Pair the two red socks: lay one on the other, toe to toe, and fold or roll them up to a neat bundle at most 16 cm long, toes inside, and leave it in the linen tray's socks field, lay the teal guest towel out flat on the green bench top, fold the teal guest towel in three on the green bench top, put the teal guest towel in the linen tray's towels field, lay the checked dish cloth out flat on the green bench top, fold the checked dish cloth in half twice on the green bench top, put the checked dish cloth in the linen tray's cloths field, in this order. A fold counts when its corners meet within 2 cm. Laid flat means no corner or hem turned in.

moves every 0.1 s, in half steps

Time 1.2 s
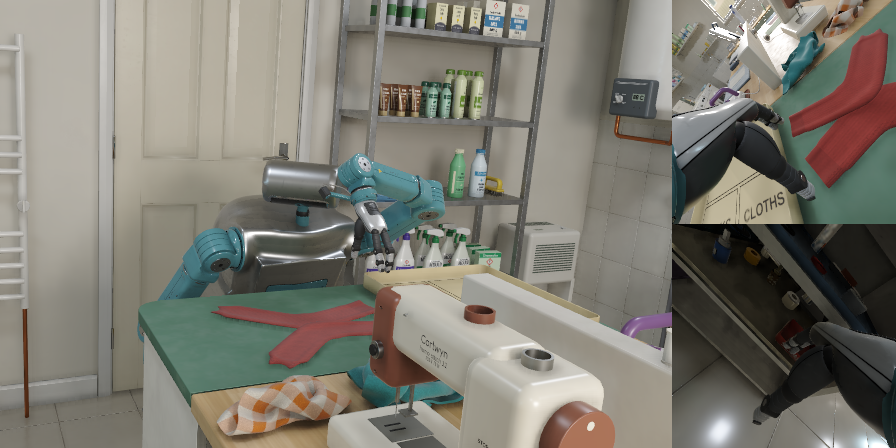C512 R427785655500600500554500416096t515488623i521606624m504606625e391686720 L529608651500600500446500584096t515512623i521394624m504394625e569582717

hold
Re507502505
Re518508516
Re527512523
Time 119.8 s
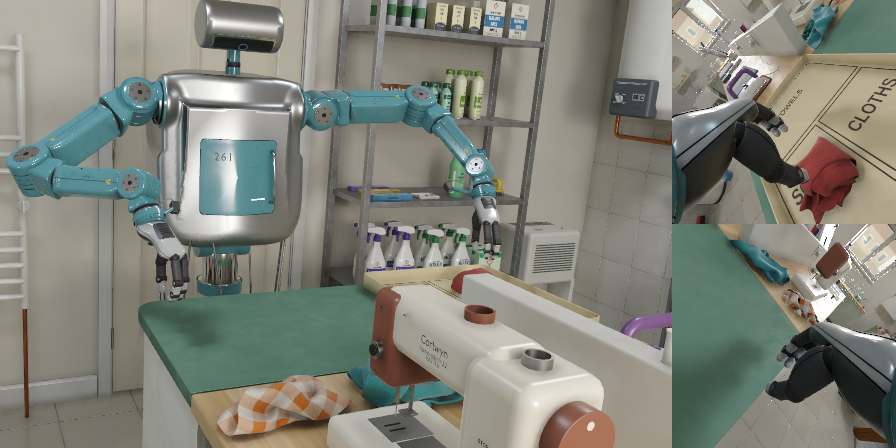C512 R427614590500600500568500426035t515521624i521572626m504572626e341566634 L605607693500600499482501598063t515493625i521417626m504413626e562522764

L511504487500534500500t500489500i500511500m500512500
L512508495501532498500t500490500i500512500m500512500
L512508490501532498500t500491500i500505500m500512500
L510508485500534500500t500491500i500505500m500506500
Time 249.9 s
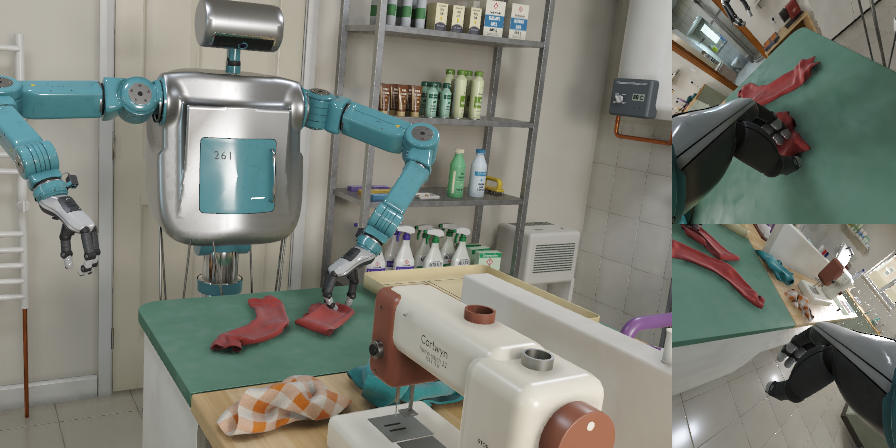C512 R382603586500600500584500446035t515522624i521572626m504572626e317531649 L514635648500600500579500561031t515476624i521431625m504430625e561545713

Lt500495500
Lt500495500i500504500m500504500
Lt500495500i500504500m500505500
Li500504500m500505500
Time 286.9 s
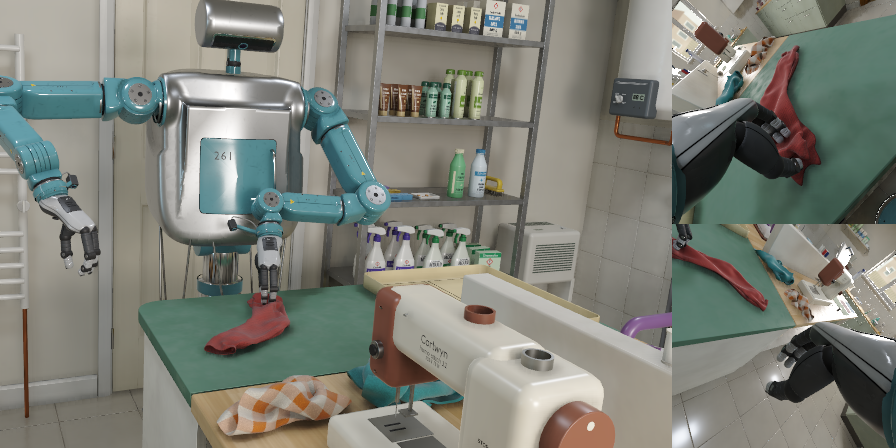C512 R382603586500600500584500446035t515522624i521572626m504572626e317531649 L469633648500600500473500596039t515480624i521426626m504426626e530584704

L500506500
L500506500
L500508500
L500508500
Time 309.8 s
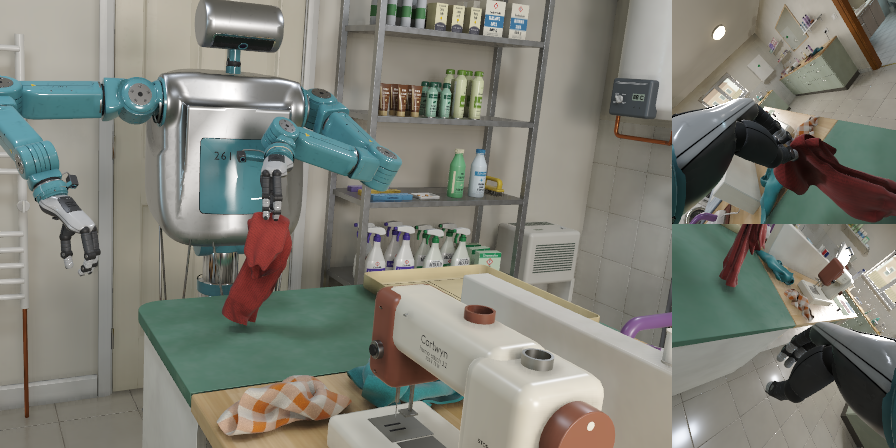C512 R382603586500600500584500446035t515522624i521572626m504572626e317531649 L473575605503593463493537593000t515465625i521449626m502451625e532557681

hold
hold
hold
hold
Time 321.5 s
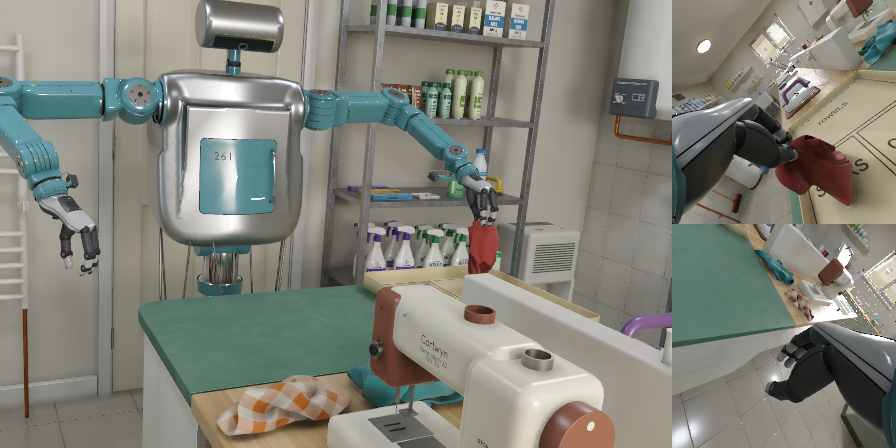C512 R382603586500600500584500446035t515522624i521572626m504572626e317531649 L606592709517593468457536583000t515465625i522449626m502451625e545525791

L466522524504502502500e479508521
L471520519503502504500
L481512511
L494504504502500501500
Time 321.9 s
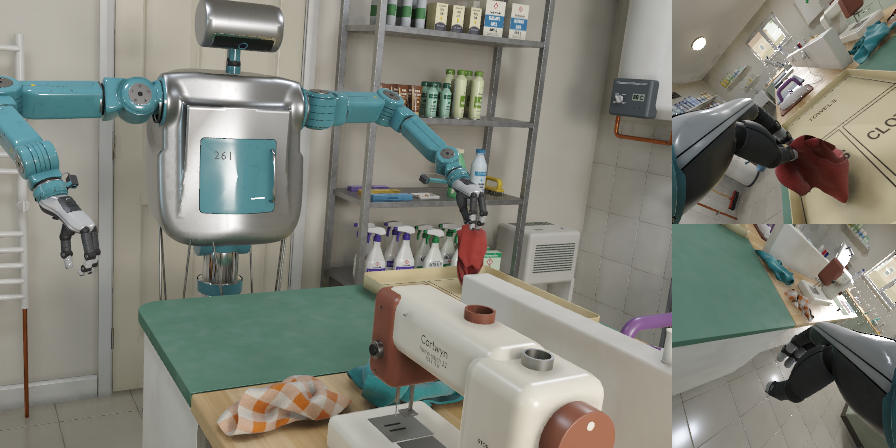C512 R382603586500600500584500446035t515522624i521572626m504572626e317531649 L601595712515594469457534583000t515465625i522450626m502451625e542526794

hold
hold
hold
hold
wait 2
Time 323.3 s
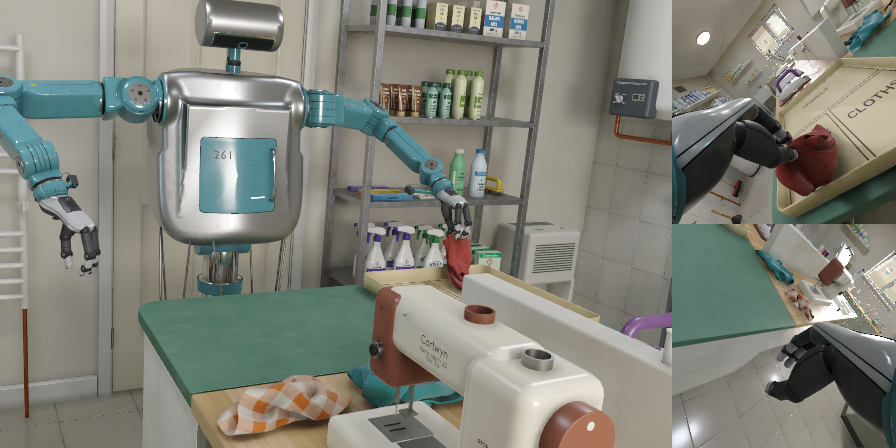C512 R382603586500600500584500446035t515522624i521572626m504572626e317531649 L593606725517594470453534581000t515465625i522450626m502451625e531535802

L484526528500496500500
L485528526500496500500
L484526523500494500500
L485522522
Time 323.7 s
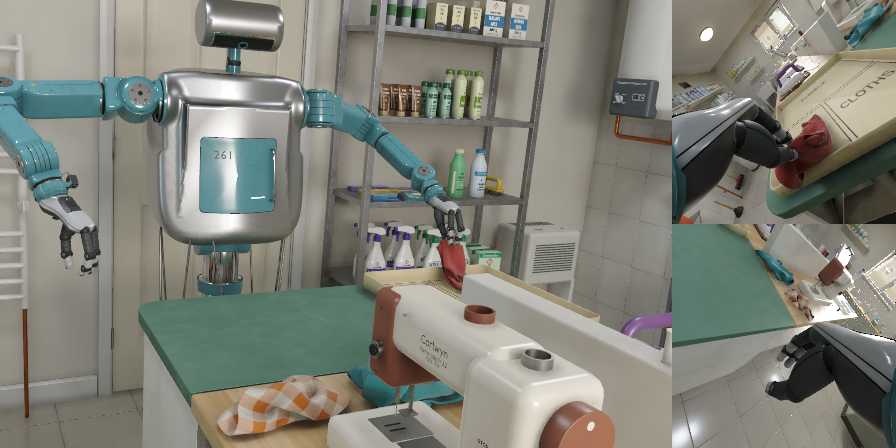C512 R382603586500600500584500446035t515522624i521572626m504572626e317531649 L590612730518594471450534579000t514465625i522450626m502451625e524540805

L489514514
hold
hold
hold
L500500500500498500500
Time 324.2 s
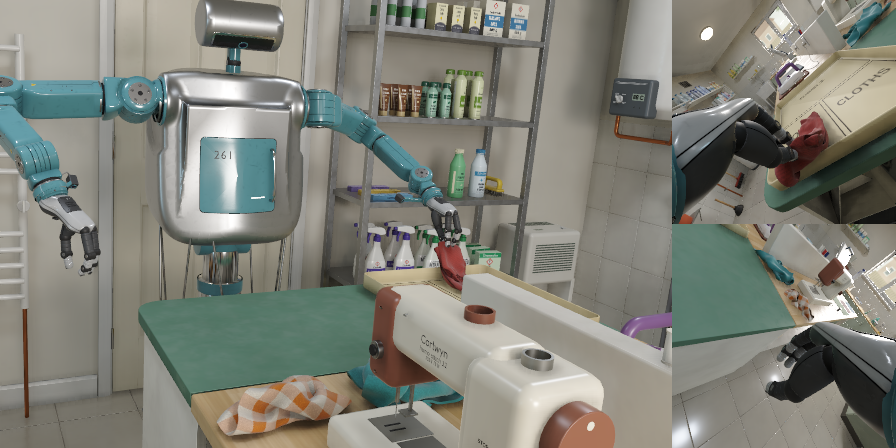C512 R382603586500600500584500446035t515522624i521572626m504572626e317531649 L589613731518594471450534579000t514465625i522450626m502451625e522541806

hold
L501500498
L509496491505502503500
L515494483509504504500
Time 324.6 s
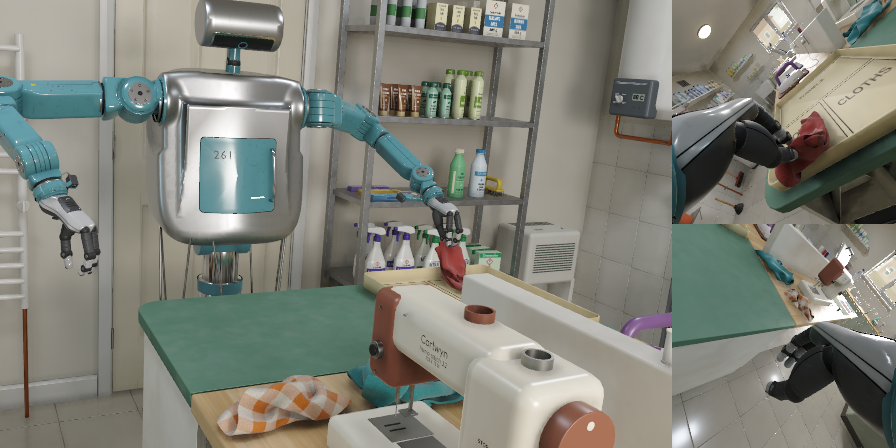C512 R382603586500600500584500446035t515522624i521572626m504572626e317531649 L590612730517595473450532580000t514465625i522450626m502451625e524539805

L517496475510504507500
L517496470510504507500t505463483
L515496469512504508500
L515496469513504506500
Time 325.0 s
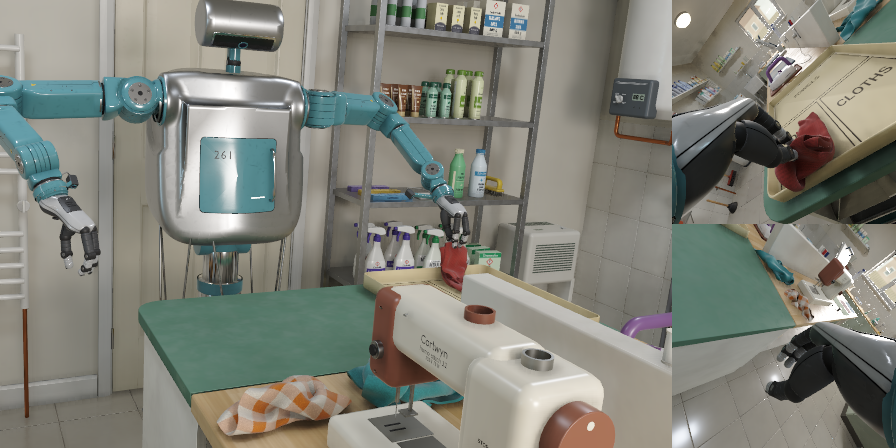C512 R382603586500600500584500446035t515522624i521572626m504572626e317531649 L593611724511597481451523584000t515465625i522450626m502451625e537529799

L516498468513506506500
L516498468514506507500
L517496466516508508500
L517496461518508509500
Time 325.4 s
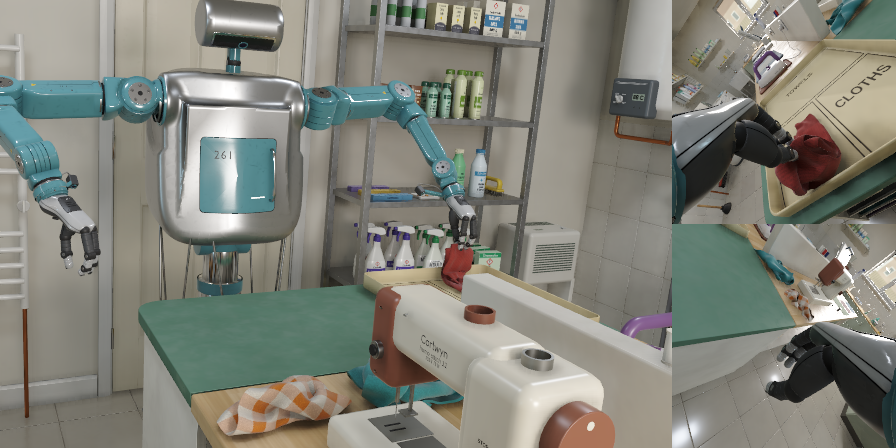C512 R382603586500600500584500446035t515522624i521572626m504572626e317531649 L596611718506599491455511588000t515465625i521450626m502451625e548520787

L517498461517508511500
L516500463515508510500
L518502462516508508500e532496449
L517506461517508506500
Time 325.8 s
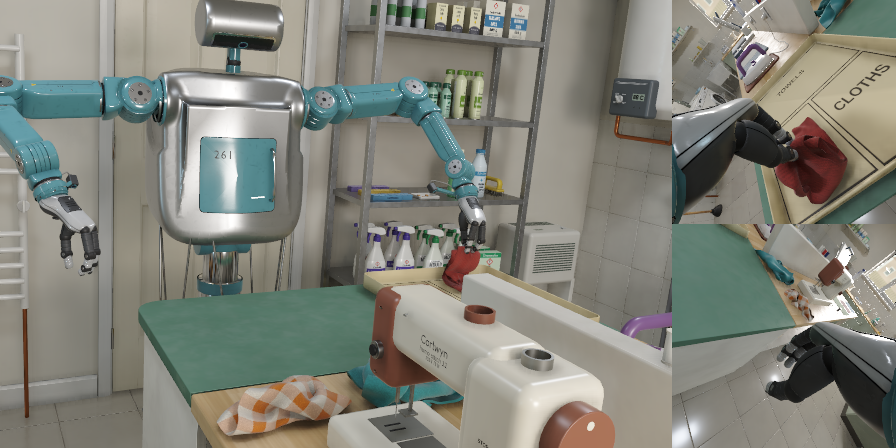C512 R382603586500600500584500446035t515522624i521572626m504572626e317531649 L600611710499600503460496591000t515465625i521450626m502451625e557516775

L517510461517510506500
L520512463517510506500
L518516467519508507500
L518520469517508506500
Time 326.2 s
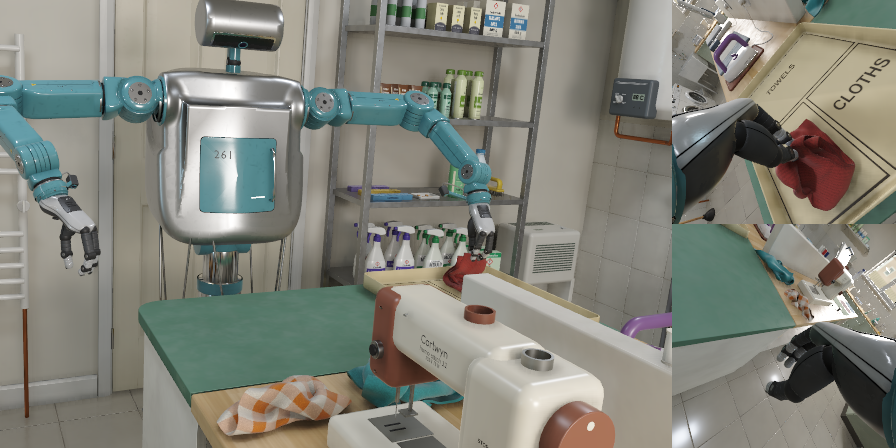C512 R382603586500600500584500446035t515522624i521572626m504572626e317531649 L603614702494598517466482592000t515465626i521450626m502452625e561526767

L515520469515508505500
L511520472515508505500
L512522475516506503500
L513526478516506503500
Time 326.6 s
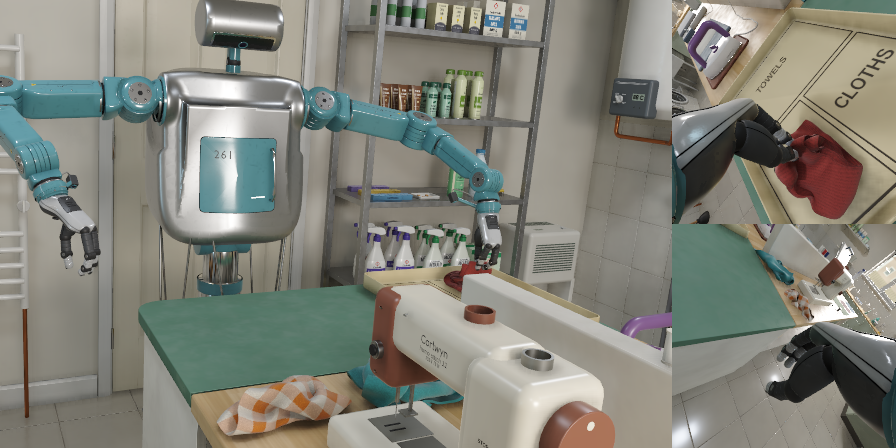C512 R382603586500600500584500446035t515522624i521572626m504572626e317531649 L606619697492596528472470591000t515465626i521450625m502452625e563539759

L511528478514506503500
L506528478513506504500
L503518486510504503500
hold
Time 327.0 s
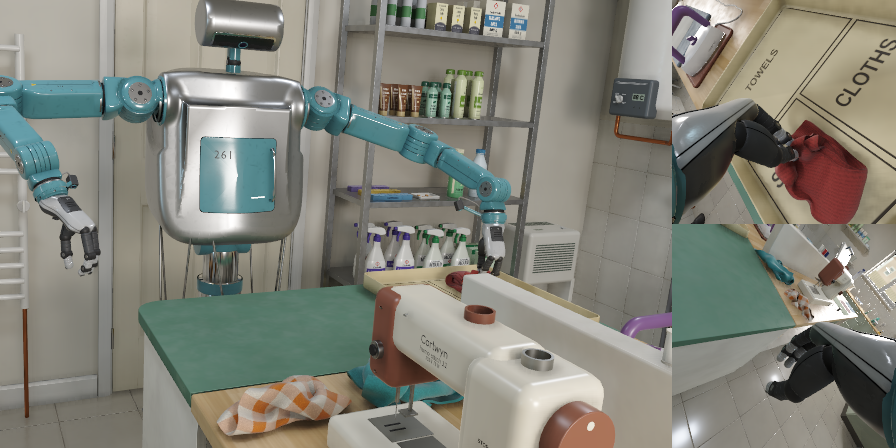C512 R382603586500600500584500446035t515522624i521572626m504572626e317531649 L607624694490593537476462589000t515465626i521450625m502452625e563547749

hold
hold
hold
hold
hold
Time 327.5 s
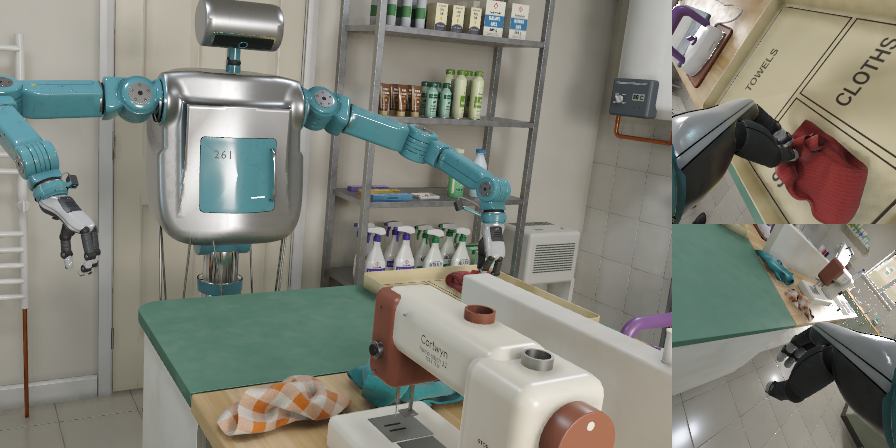C512 R382603586500600500584500446035t515522624i521572626m504572626e317531649 L607623694491593536476462589000t515465626i521450625m502452625e563547749

L501506494504498502500
L502514487505496503500
L499516484508496502500
L498516486508494502500
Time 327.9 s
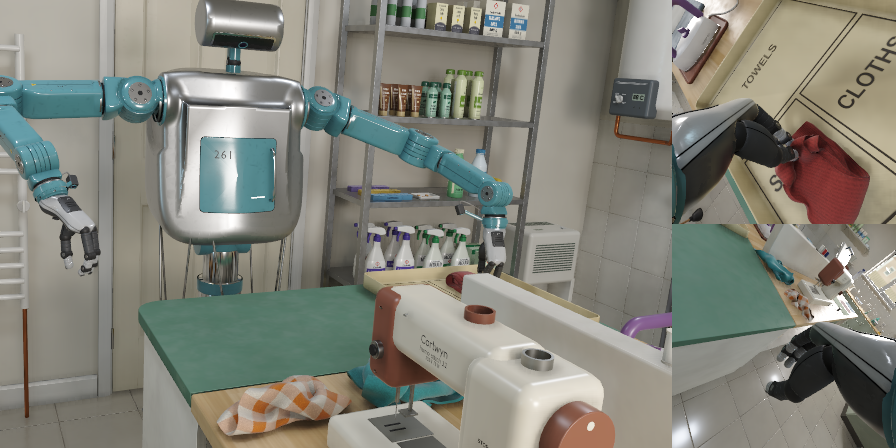C512 R382603586500600500584500446035t515522624i521572626m504572626e317531649 L607626692488591540474458587000t515465626i521450625m502452625e563550745

L499514484506494501500
L499514484506496501500
hold
L499504497502498501500
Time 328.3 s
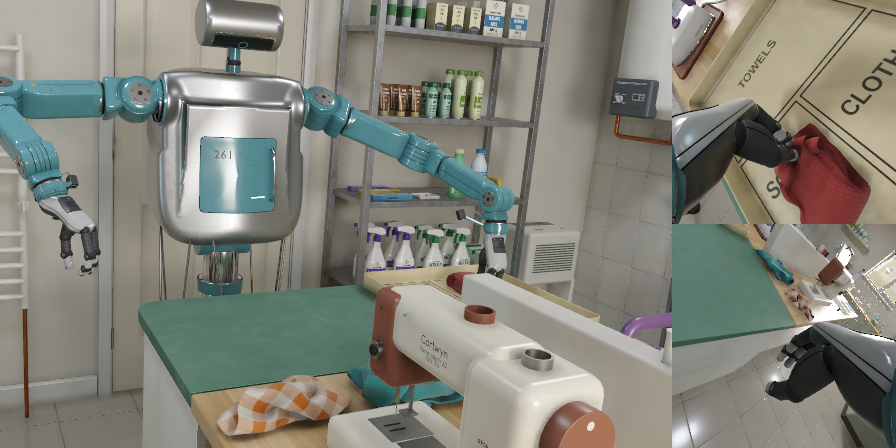C512 R382603586500600500584500446035t515522624i521572626m504572626e317531649 L606628689486589543472455585000t515465626i521450625m502452625e563553740

hold
hold
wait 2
L501500498t503470487i498516492m502505496
L500498496t501491495i499497499m501492499
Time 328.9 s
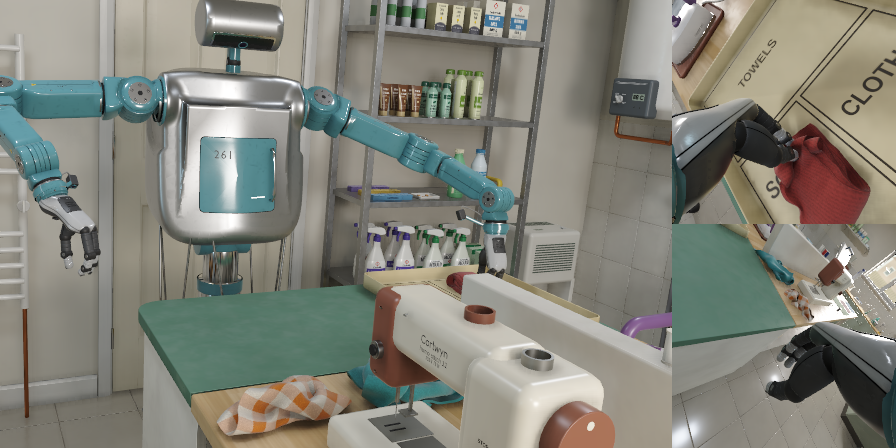C512 R382603586500600500584500446035t515522624i521572626m504572626e317531649 L606628689486589543472455585000t515465626i521450625m503452625e563553739

L501498494t500509499i500482500m501484500
L501498494t500514499i500480500m501482501
L502500492t500517500i500480499m502482500
L503500490t500509500i500491499m501490500
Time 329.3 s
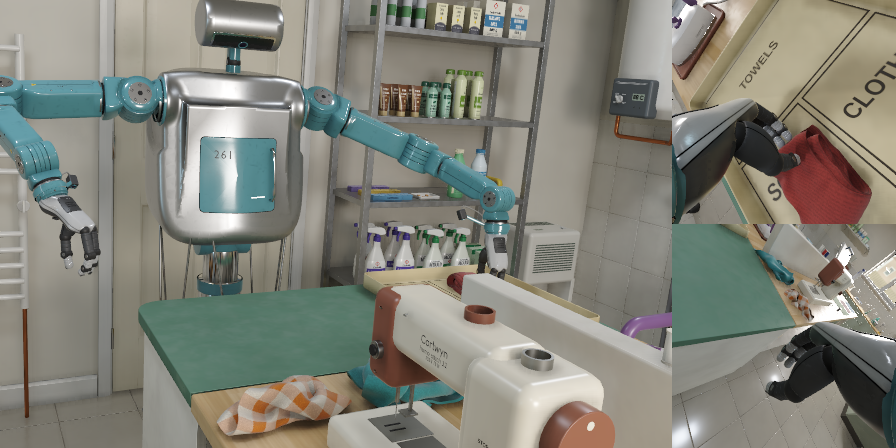C512 R382603586500600500584500446035t515522624i521572626m504572626e317531649 L607628688486589543472455585029t515475624i521431625m504433625e562553738

L503498490t500503500i500498500
L505492489498500499500
L506486487495500497500
L505480485493500496500t500499500
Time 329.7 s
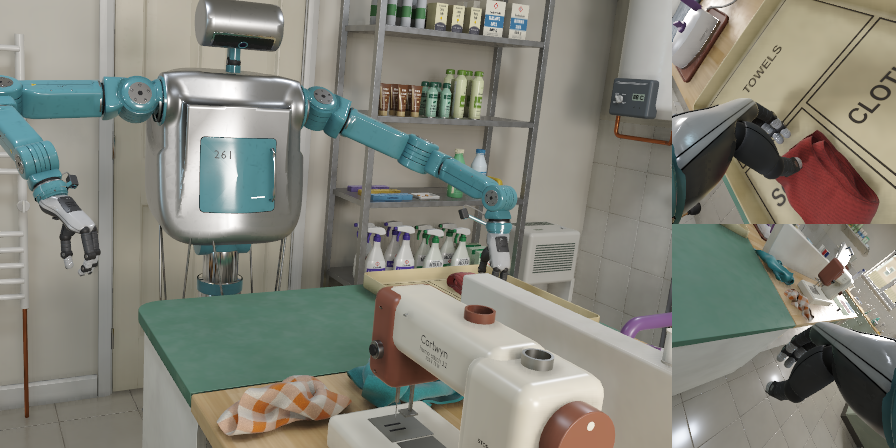C512 R382603586500600500584500446035t515522624i521572626m504572626e317531649 L608626685487590541471457585035t515479624i521428625m505428625e562553736

L505474485492500498500
L507470486492500498500
L505468485492500498500
L503466488493500496500
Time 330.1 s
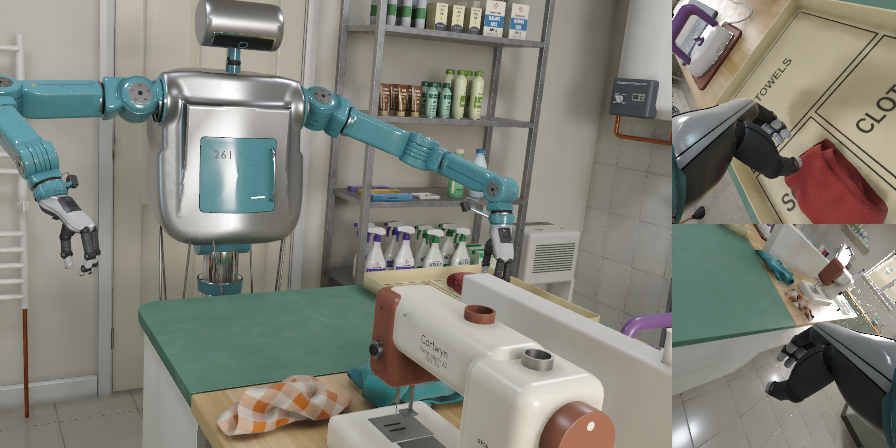C512 R382603586500600500584500446035t515522624i521572626m504572626e317531649 L609620682488593536471462588034t515478624i521429625m504428625e563551738

L502462492491500496500
L503458495490500497500
L501456494490500497500
L501454494490500497500
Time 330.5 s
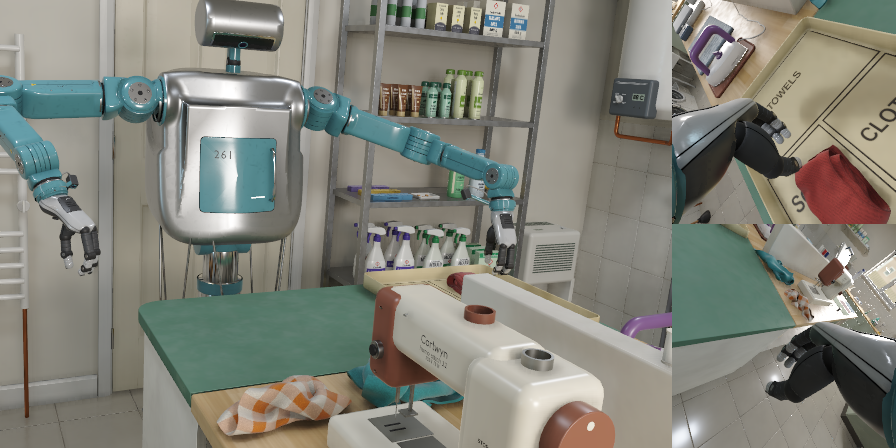C512 R382603586500600500584500446035t515522624i521572626m504572626e317531649 L609613680490595530470468590034t515478624i521429625m504428625e564547742

L498454495490500497500
L499470497
L500490500498500499500
L501498498
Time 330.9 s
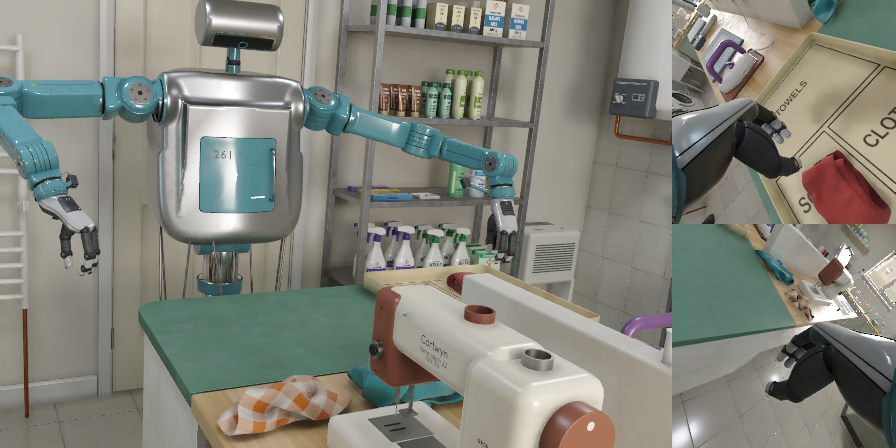C512 R382603586500600500584500446035t515522624i521572626m504572626e317531649 L609605679492596525470474592034t515478624i521429625m504428625e565545746

hold
R502498501 L497496496498500499500
R513484500497500496500 L482480482492502498500
R528470498496500494500 L467460468486504497500
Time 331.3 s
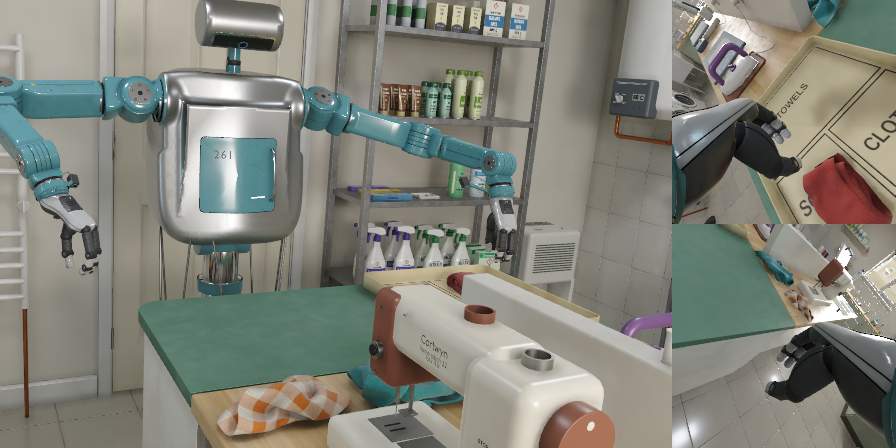C512 R383602586501600499584499446035t515522624i521572626m504572626e317531649 L608604677493597523470476592034t515478624i521429625m504428625e565544747

R536464500496500494500 L461450461482504496500
R538464501496500494500 L460450458482504496500
R542466500495500491500 L458456459482504496500
R547468499495500491500 L457460461482504496500
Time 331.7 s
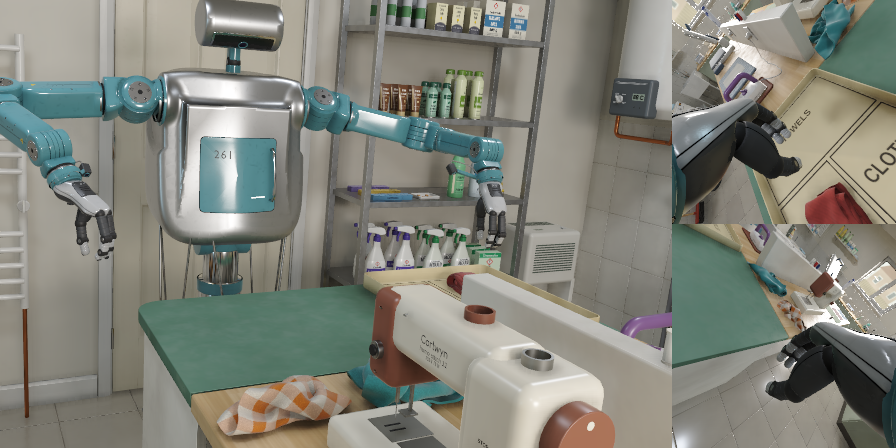C512 R391594586506600496584493446035t515522624i521572626m504572626e318532648 L599593668497599510472489595034t515478624i521429625m504428625e565540751

R549470499496500494500 L455464460482506496500
R550470498496500494500 L456464458482506496500
R552470499496500494500 L456466458482504496500
R551470500495500493500 L456470458482504496500
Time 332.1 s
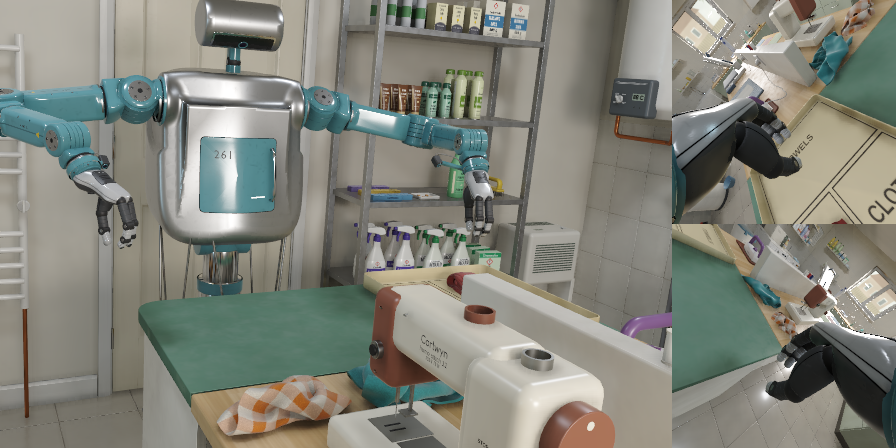C512 R402588585510599494584488447035t515522624i521572626m504572626e320537644 L589585659500600497475503597034t515478624i521429625m504428625e565539753

R551470500495500493500 L454476458482504496500
R552474499497500492500 L450480456484504497500
R556476499497498492500 L452482452486504497500
R559478498496496494500 L454484449488504497500
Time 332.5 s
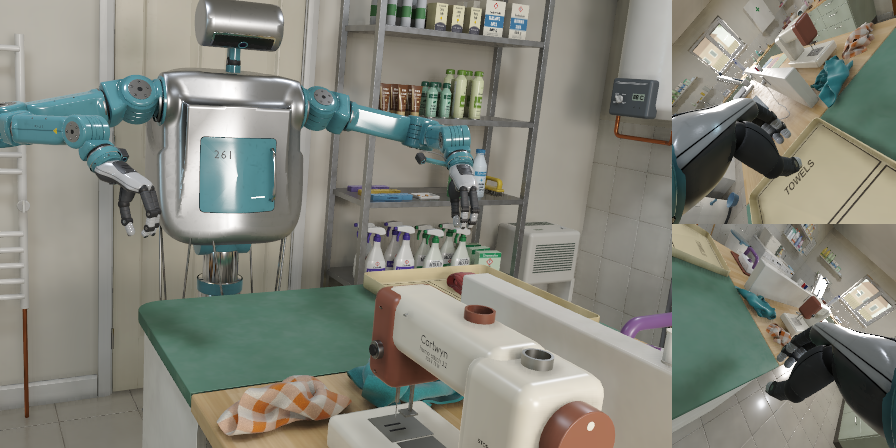C512 R414582585516598491583482447035t515522624i521572626m504572626e325544640 L579581649503599485479515596034t515478624i521429625m504428625e565541751

R563480499495496493500 L454484449490504497500
R564480500495496493500 L452484448492504498500
R567478504496496494500 L451486450492504498500
R569478505497496492500 L453488450489504499500
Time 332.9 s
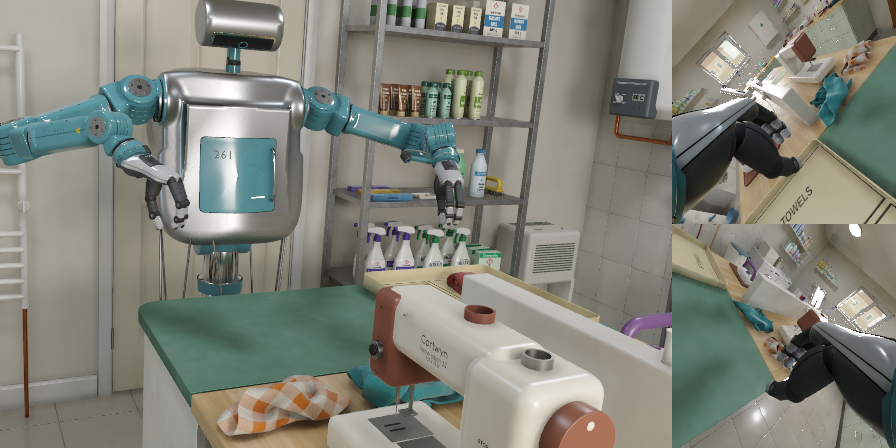C512 R428577584520597488584476451035t515522624i521572626m504572626e335551633 L569577638504598479482522596034t515478624i521429625m504428625e564546743

R571478506497496492500 L454488449489504499500
R572480504495496493500 L453488446490504497500
R574482503495498493500 L453490446492504498500
R577484502496498494500 L451494445492504498500
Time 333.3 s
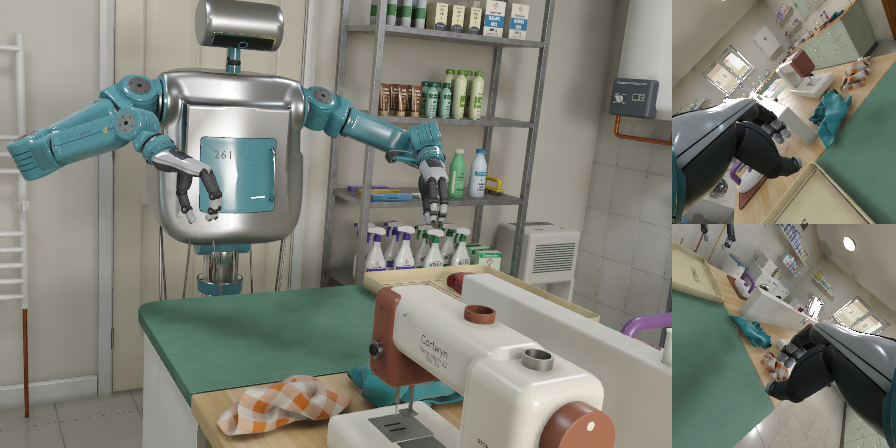C512 R444573585526596486583470453035t515522624i521572626m504572626e347557627 L558575626504596472485529595034t515478624i521429625m504428625e563552733

R580484501496496494500 L451494445490504497500
R578486500496496494500 L454496449490504497500
R548492501496498494500 L471498468
R517496502
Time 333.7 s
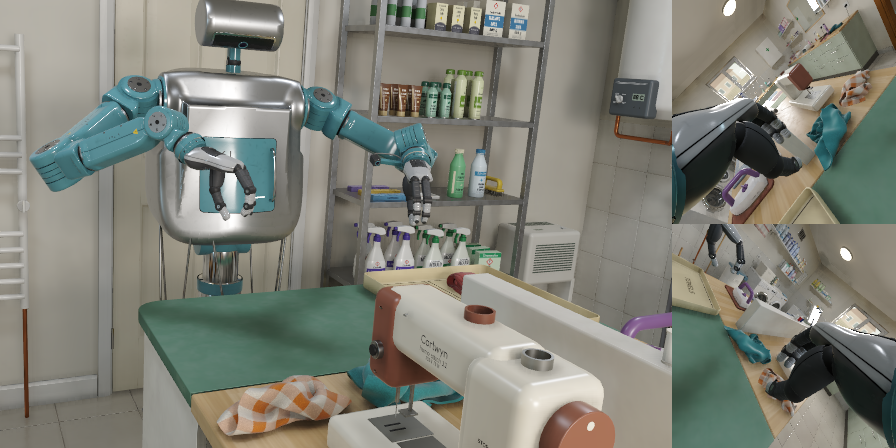C512 R459570585530594484583466456035t515522624i521572626m504572626e360560622 L549574616505594466487534593034t515478624i521429625m504428625e560556724

hold
hold
hold
hold
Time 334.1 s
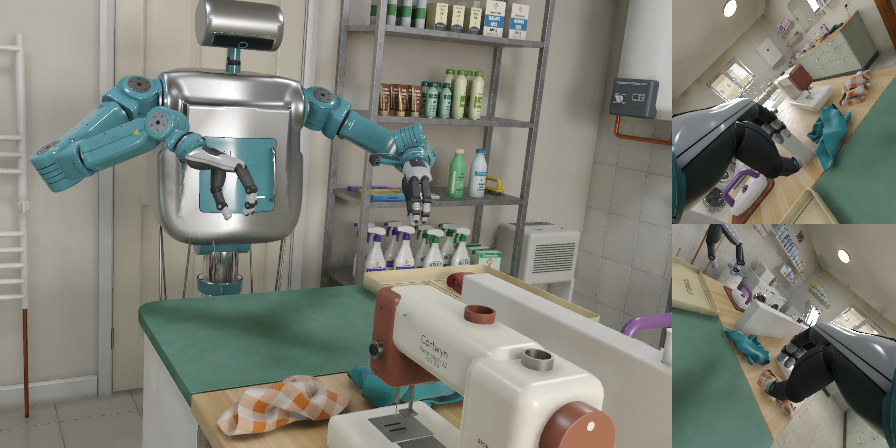C512 R459570585531594484583465456035t515522624i521572626m504572626e360560623 L549574616505594466487534593034t515478624i521429625m504428625e560556724

R498506499e495500496 L502504501e504500502
R498518499e497514496 L502512501e502518501
R500530500502500501500e504536497 L503528499e499540497
R501542498e505550498 L501542498e497554496
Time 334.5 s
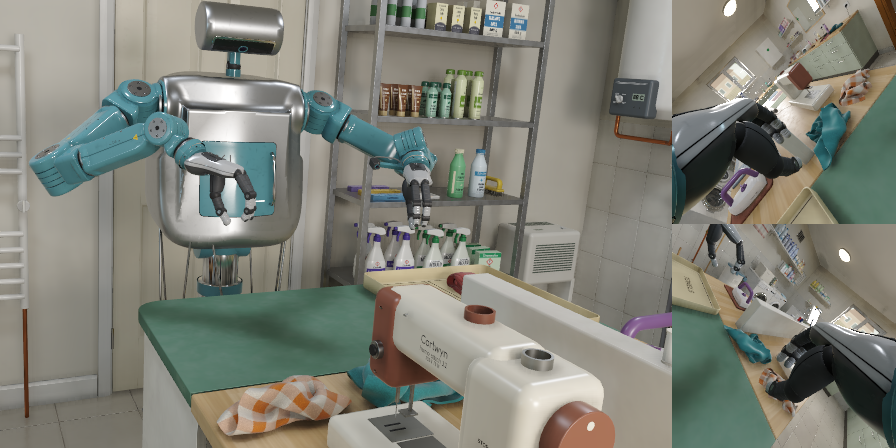C512 R459574585531594484583466456035t515522624i521572626m504572626e360564622 L550577616505594466487534593034t515478624i521429625m504428625e560560723

R501554498e503556499 L501552498e496560498
R500550500e501554498 L498552499e496558498
R500544500e502550496 L500544500e499554497
R500542500e502548496 L500544500e501552498
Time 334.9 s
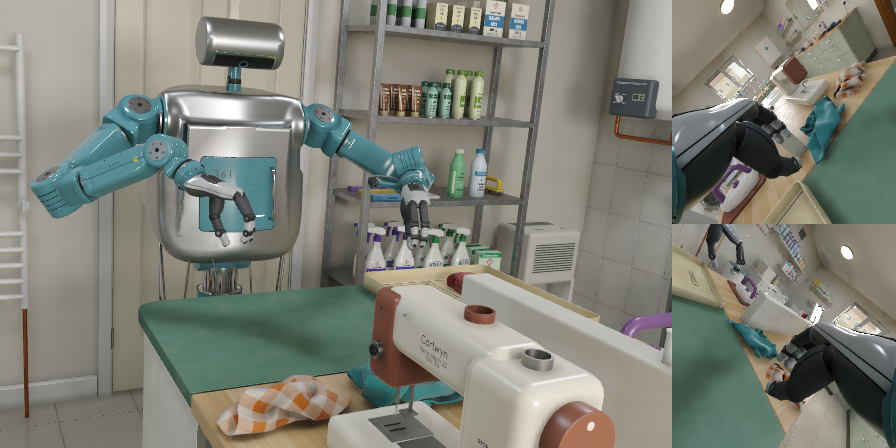C512 R459584585530594484583466456035t515522624i521572626m504572626e360575622 L550588616505594466487534593034t515478624i521429625m504428625e559572723

R500544500e502548496 L500544500e502550496
R500542500e503548495 L500542500e502548496
R500540500e501546494 L500538500e503548495
R500538500e502546492 L500540500e503548495
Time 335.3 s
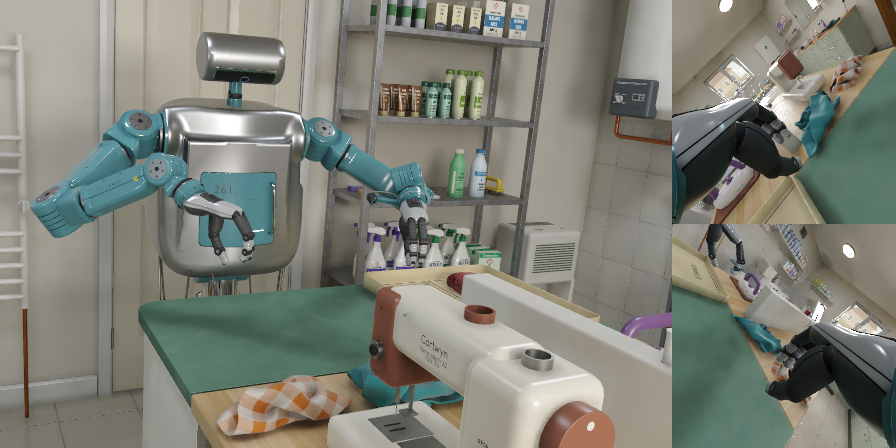C512 R459594585530594484583466456035t515522624i521572626m504572626e360586621 L550597616505594466487534593034t515478624i521429625m504428625e560583722

R500540500e501548494 L500542500e502552496
R500540500e503548495 L500540500e502550496
R500534500e504544493 L500532500e503546495
R499522502e505538489 L499520502e504542493
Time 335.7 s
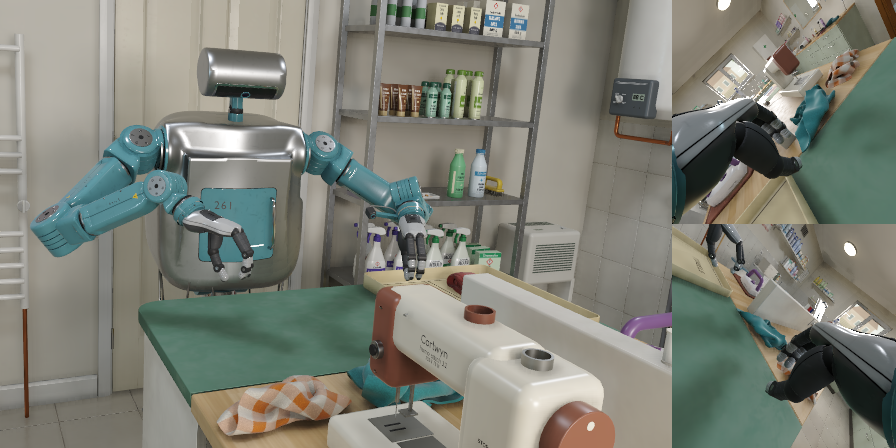C512 R459601585530594484583466456035t515522624i521572626m504572626e361596619 L550604616505594466487534593034t515478624i521429625m504428625e560594721

hold
hold
hold
hold
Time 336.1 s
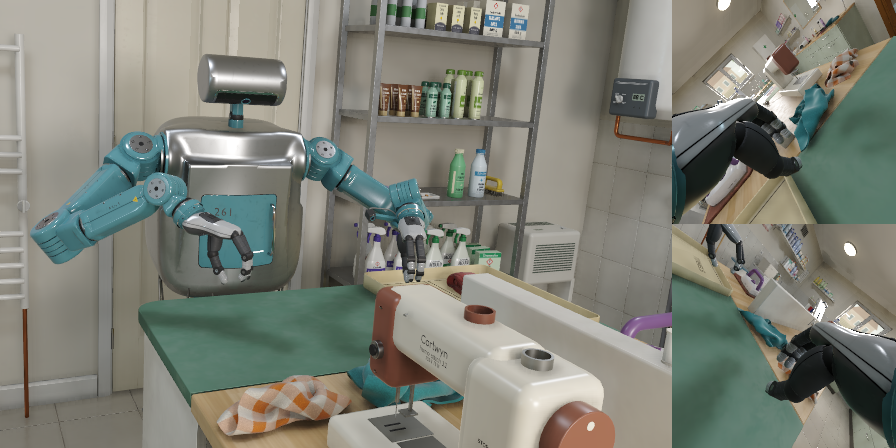C512 R459603585530594484583466456035t515522624i521572626m504572626e361598618 L550606616505594466487534593034t515478624i521429625m504428625e561597721

hold
L506512478503504499500t500498500i500503500m500502500
L511522459505508498500t500497500m499500500
R500500500 L513528451507510499500t501488497i500508498m500503499
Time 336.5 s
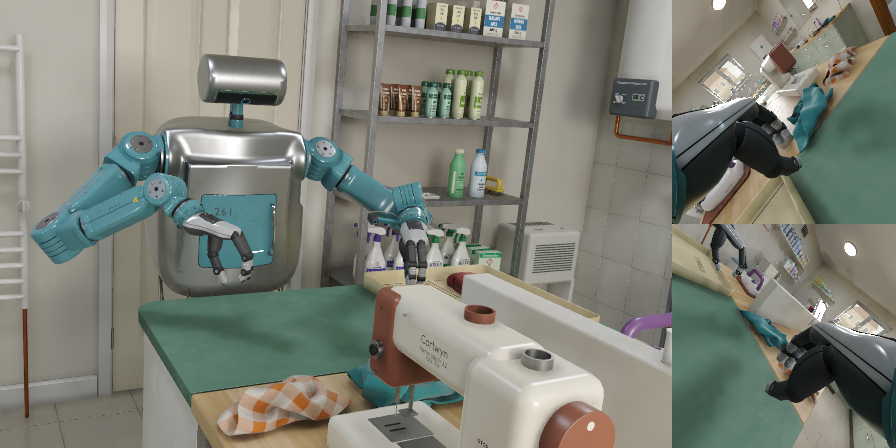C512 R459603585530594484583466456035t515522624i521572626m504572626e361598619 L551608612504595468490532594032t515476624i521431625m504429625e560597717

L512530452507508499500t500499500i500501500m500500501
L513526455506508496500t501492499i500506499m500503500
L512524457508508497500t499505502i500497501m500500501
L514524458508508497500m500501500
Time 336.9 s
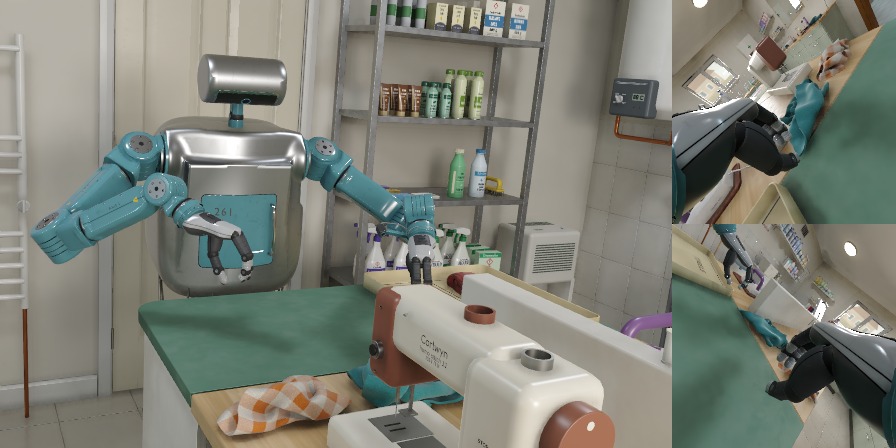C512 R459603585530594484583466456035t515522624i521572626m504572626e361598618 L553614602504596473497527596022t516470623i521435625m504431625e557596707

L514524458507508499500
L513522460505508498500t500502500
L511520463506508496500
L510518467509506495500
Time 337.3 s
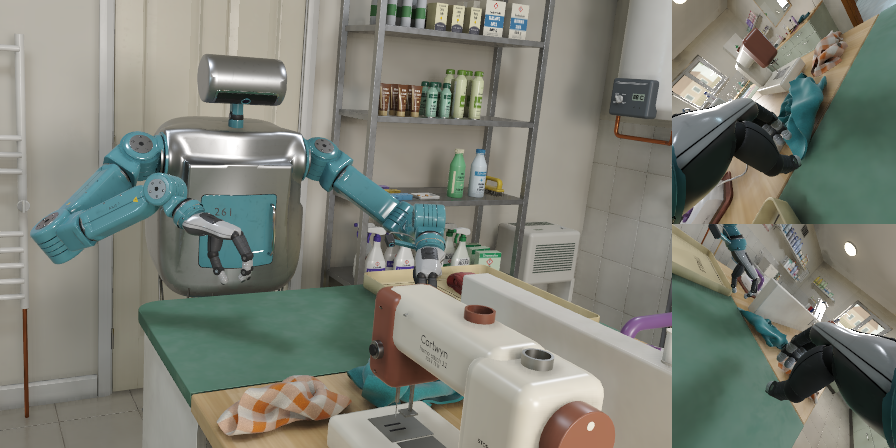C512 R459603585530594484583466456035t515522624i521572626m504572626e361598618 L556619594504598478503522598029t515475624i521432625m504431625e554594697

L510518469511504496500
L510518469512504497500
L511518468512504497500
L509518469512502497500
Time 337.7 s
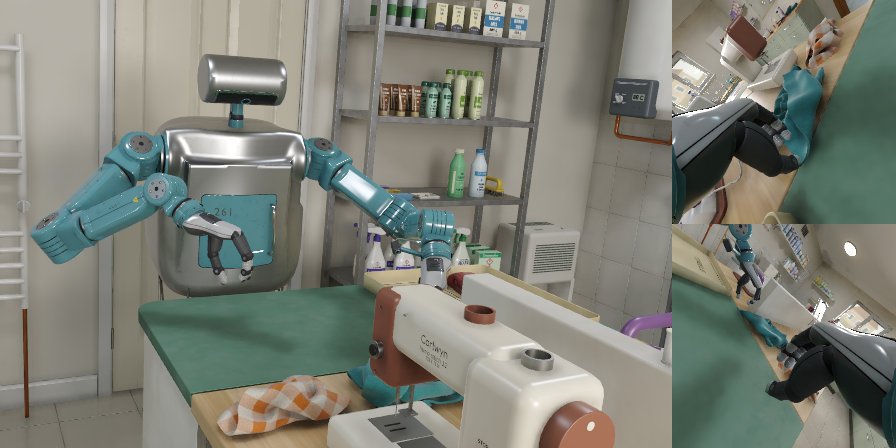C512 R459603585530594484583466456035t515522624i521572626m504572626e361598618 L558623587505599487507513599029t515475624i521432625m504431625e549590687

L507518472512502497500
L509516473512502495500
L507514477512502495500
L504508487
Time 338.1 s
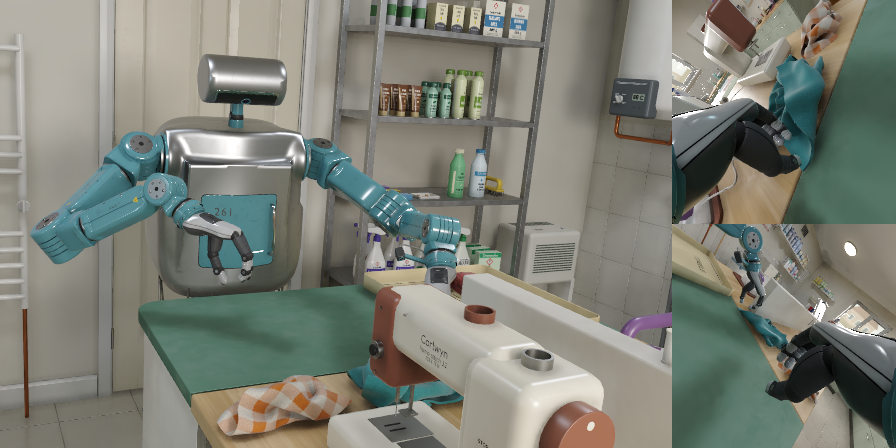C512 R459603585530594484583466456035t515522624i521572626m504572626e361598618 L560627582508600496509503600029t515475624i521432625m504431625e542583676

L502502496503502499500
hold
hold
L504510497
